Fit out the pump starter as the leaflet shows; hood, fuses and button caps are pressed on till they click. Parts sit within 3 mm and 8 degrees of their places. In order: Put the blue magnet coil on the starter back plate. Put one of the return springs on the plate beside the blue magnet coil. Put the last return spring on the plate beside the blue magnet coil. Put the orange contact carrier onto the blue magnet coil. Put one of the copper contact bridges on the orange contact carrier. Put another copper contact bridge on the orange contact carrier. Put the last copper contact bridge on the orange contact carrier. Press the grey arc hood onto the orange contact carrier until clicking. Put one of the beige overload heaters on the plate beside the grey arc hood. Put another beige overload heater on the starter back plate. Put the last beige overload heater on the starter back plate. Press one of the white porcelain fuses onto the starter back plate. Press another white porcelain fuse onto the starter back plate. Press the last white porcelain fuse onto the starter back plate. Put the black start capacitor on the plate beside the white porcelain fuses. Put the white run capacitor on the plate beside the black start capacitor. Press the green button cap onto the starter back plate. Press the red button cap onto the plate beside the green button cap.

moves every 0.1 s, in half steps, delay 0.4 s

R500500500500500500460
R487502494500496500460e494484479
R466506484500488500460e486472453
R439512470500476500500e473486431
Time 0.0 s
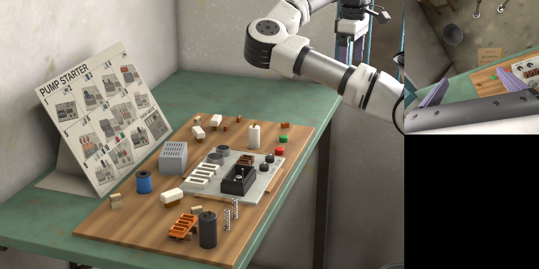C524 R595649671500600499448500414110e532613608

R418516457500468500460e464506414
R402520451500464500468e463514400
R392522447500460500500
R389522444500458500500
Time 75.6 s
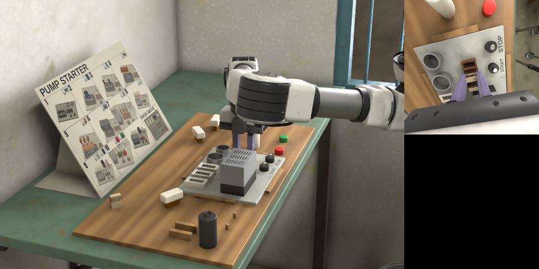C524 R521695628500600499593500463023e525619539

hold
hold
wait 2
R500488500
R496464499
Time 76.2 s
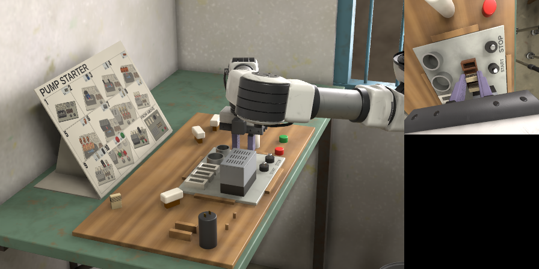C524 R521695628500600499593500463039e525619539

R482440490500494500500
R460422476500488500500
R434426460500482500500
R411440450500476500500
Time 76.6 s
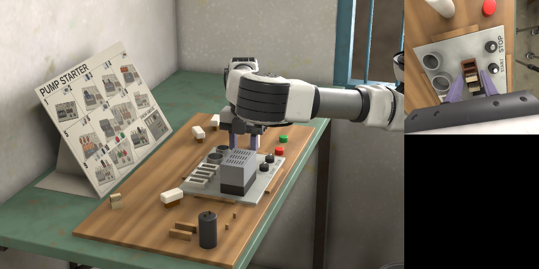C524 R521694628500600499593500463040e525619539

R396462443499470499500
R390478437499468499500
R387494435500468500500
R387504435500468500500
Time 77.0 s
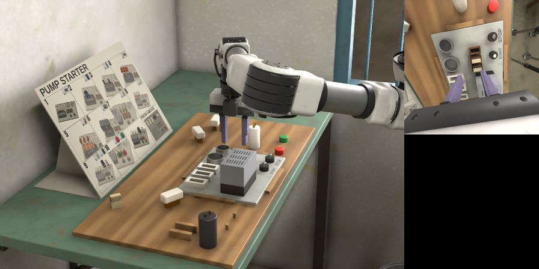C524 R510678622500600499596500472040e530611532

R387512435500466500500
R387520437500466503500
R387528437500468503500
R389534439499470501500
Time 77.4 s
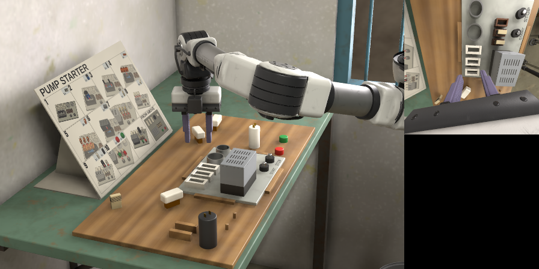C524 R487674608501600499600499495040e531613529

R399542442500470500500
R412546452499474501500
R431544463499480501500
R458540478500488503500
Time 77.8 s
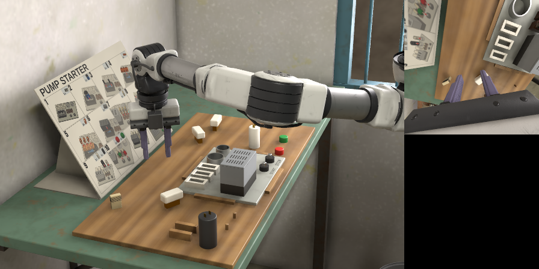C524 R463678595501600500598499519040e528618532

R480530490
hold
hold
hold
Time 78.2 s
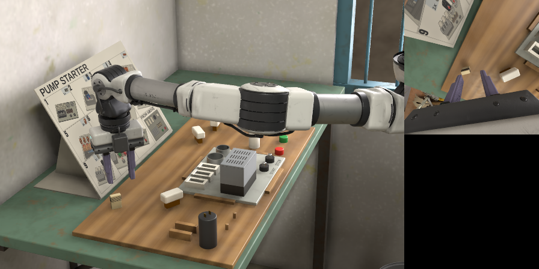C524 R447686585502600500594499535040e524624538

hold
R500518500500498500500
R500534497
R501538499
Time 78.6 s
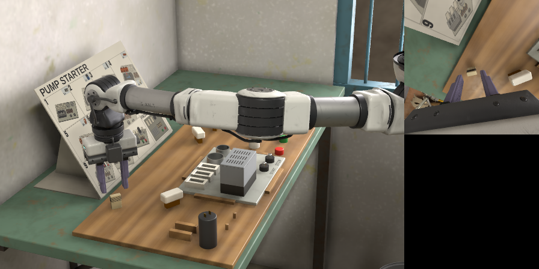C524 R445690584500600500593500537040e524626539

R501528499
R500516500
hold
hold
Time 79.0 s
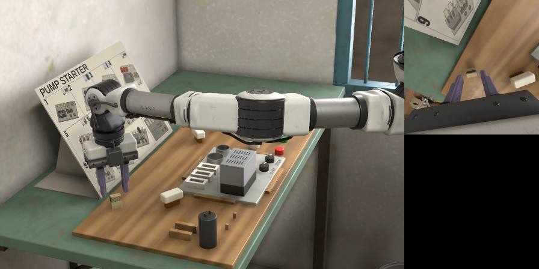C524 R445693584500600500593500538040e524628539

hold
R501498501500500500474
hold
R500500500
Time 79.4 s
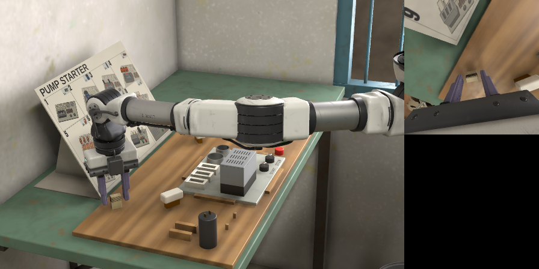C524 R445697584500600500593500538040e523630538

hold
hold
hold
hold
hold
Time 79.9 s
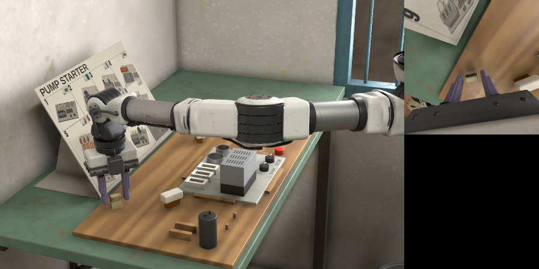C524 R445697584500600500593500538030e523630538

R504486501
R510462506500502500500
R531442519500508500500
R562432539500518500500
R587434553499524499500
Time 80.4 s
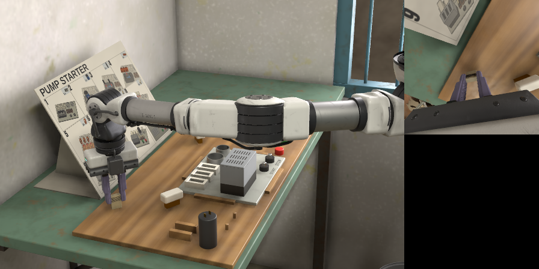C524 R445696584500600500593500538023e524629538

R600442562499528499500
R608454569500530500500
R612462570501532499500
R615468572500532497500
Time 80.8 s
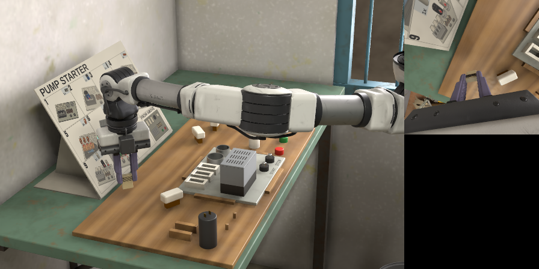C524 R457683591500600500596500527023e527620533

R615476572500532497500
R615486575501534499500
R615496575501534499500
R616508574501532499500
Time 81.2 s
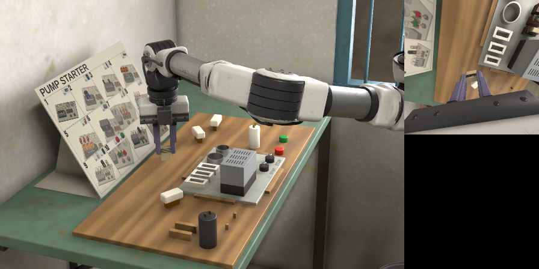C524 R477675604500600500600500508023e530614530

R614520574501532499500
R602540566501530499500
R583560554500524500500e476530545
R556564536500516500500
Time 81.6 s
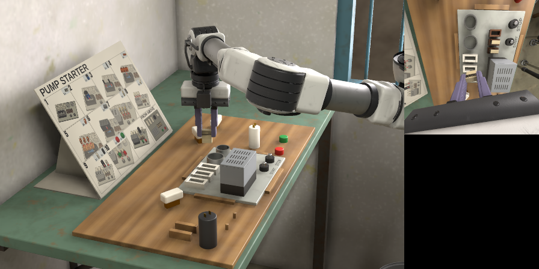C524 R504673622500600500598500481023e529610534

R529556518
R510536506501502499500
hold
R500502500
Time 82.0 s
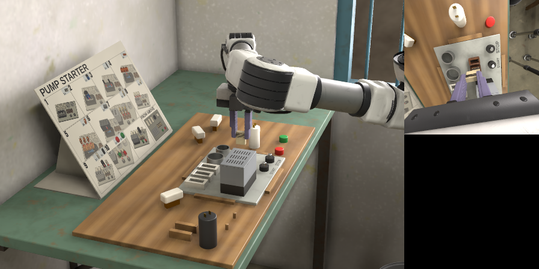C524 R522684633500600499593500464023e525615543

hold
hold
R500506500
R499514501
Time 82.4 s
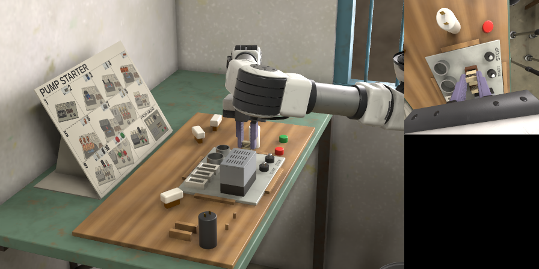C524 R523689634501600500593499463023e524617544

R499520501
R500520500
R500522500
R500530500
hold
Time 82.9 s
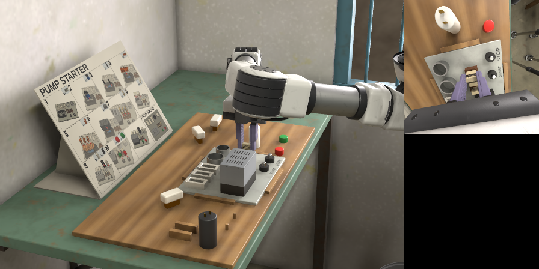C524 R523691634500600500593500463023e524618544

R501502501
hold
hold
R500500500500500500540
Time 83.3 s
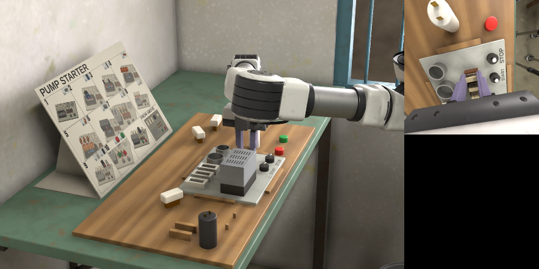C524 R523695634501600500593499463023e523620544

R500500500500500500540
R500500500500500500540
R500500500500500500540
hold
hold
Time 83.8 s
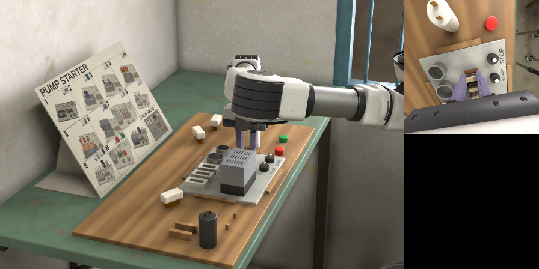C524 R523695634500600500593500463025e523620544

hold
hold
R499486499
R494462495500496500500
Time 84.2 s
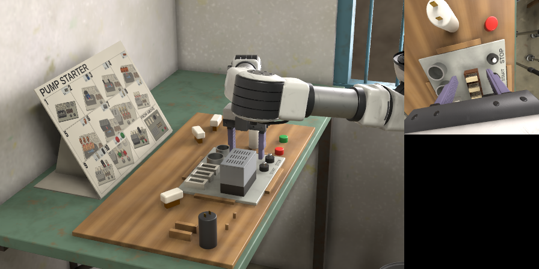C524 R523695634500600500593500463065e523620544

R479440476500486500500
R455428452500472500500
R430434428500458500500
R415450412500448500500
R409470404499442499500
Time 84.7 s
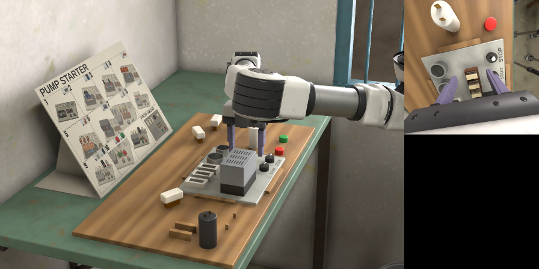C524 R523692633500600500593500464065e524618544

R406486401499440499500
R406500401500440500500
R406514401499442501500
R414530408497446500500
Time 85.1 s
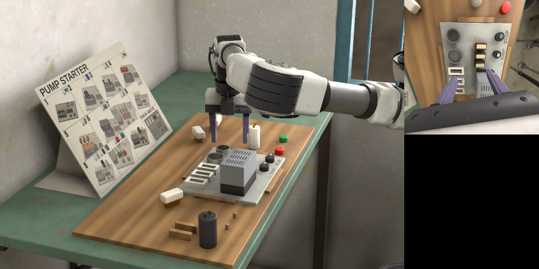C524 R510678620500600500600500491065e530611531

R423544421499452499500
R443550441500464500500
R468548467500480503500
R489534488
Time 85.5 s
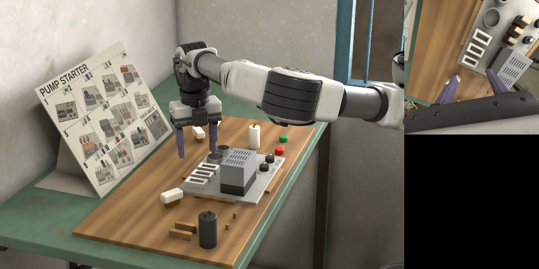C524 R487678596501600500592499539065e536612519

R496516499
R499504501500500500500
hold
hold
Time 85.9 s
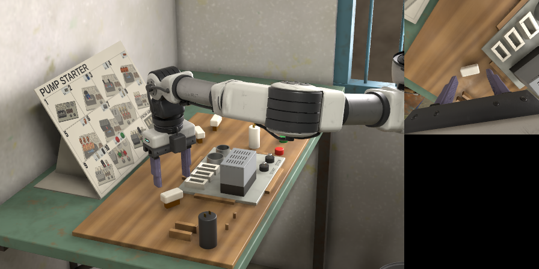C524 R477688585501600500581499559065e536617517

hold
R501518499
R501536499
R501540499
R500532500
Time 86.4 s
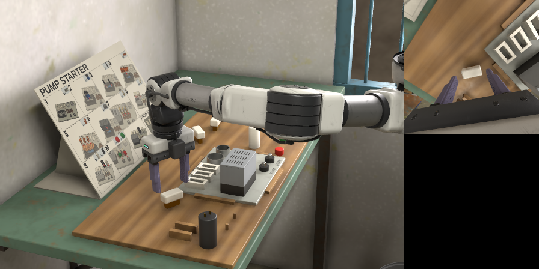C524 R477689585501600500581500559065e536617517

R500518500
hold
hold
hold
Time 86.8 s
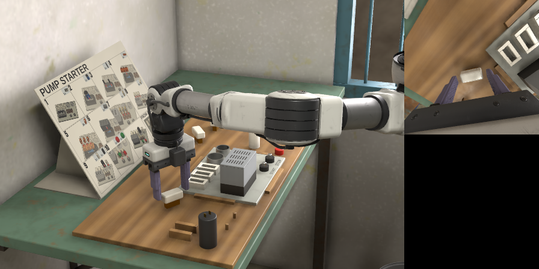C524 R477696585501600500581500559065e535621517

R500500500500500500475
hold
hold
hold
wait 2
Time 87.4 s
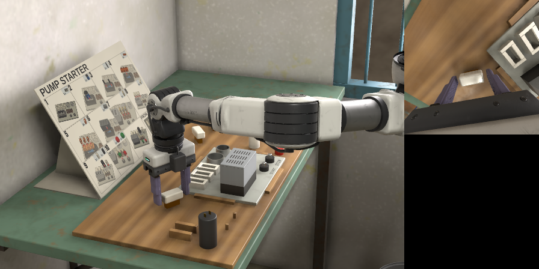C524 R477697585501600500581500559058e535621517

R503492503500504500500
R506476508500514500500
R512466519499528501500
R522468530500544500500
R528474538500556500500
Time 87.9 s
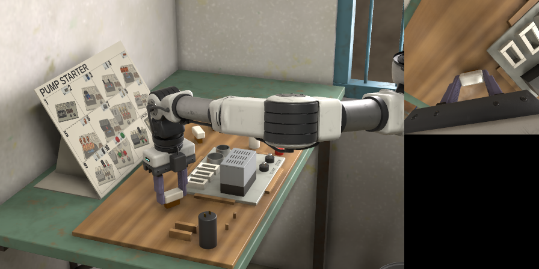C524 R477697585501600500582499558049e535621517

R529478539500562500500
R532482542500564500500
R531486543500566500500
R529492542500560500500
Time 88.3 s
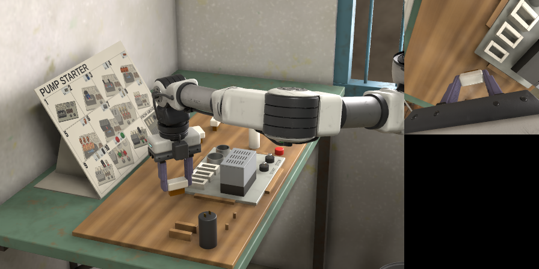C524 R480691589500600500593500537049e535619518

R526500534501552499500
R520506526501540499500
R512512519500528500500
R508512512500516500500
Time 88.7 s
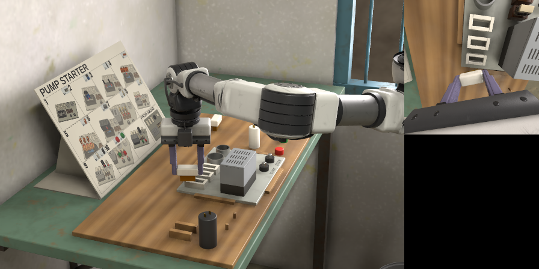C524 R488688600500600499599500485049e533618521

hold
hold
hold
hold
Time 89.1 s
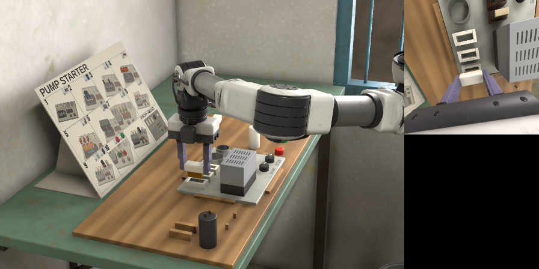C524 R491690604500600500593499463049e532620523

R499506499
R499512499
R500518500499502501500
R500520500
R500522500500500500500
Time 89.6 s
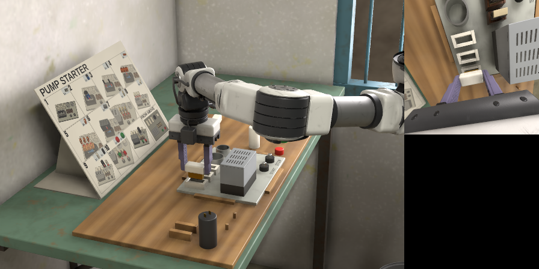C524 R491690604500600500593499463049e532620523

R499524501
R499522501
R499522501
R499522501
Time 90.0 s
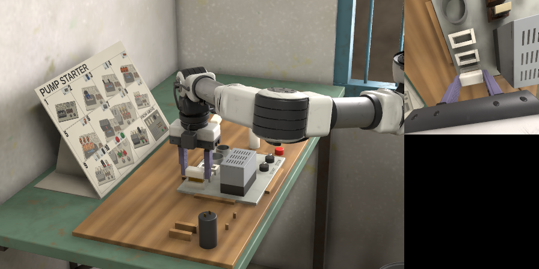C524 R491693604500600499593500462049e531621523

hold
R499506501
R499500501
R499498501
